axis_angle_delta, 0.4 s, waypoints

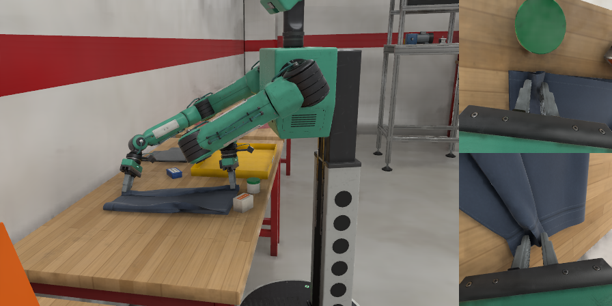R 710 -163 27, 23 53 -81, 24 78 58, 19. L 263 -155 28, -8 21 -97, 29 94 17, 16. Base. Camera 391 1386 604, -7 -96 -27, -100 8 -2

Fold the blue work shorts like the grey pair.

right position: -0.2 -0.1 -0.1; rotation: -0.97 0.16 -0.19 2.6
left position: -0.1 -0.2 -0.1; rotation: -0.90 -0.43 0.00 1.0
base: 0.0 0.0 0.0
